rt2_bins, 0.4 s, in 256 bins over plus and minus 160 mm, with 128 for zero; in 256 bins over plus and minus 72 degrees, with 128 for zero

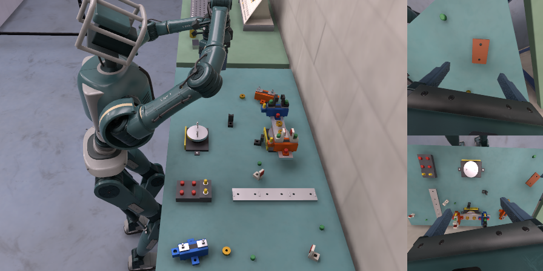R 416 -22 410, 0 0 -100, 0 100 0, 110. L 504 386 132, 1 -11 -99, 82 57 -5, 110. Base. Camera 71 -1084 1110, 19 68 -70, 97 -25 2

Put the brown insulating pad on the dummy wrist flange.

0 128 128 128 128 128 128 0 140 121 124 136 128 133 0 128 128 128
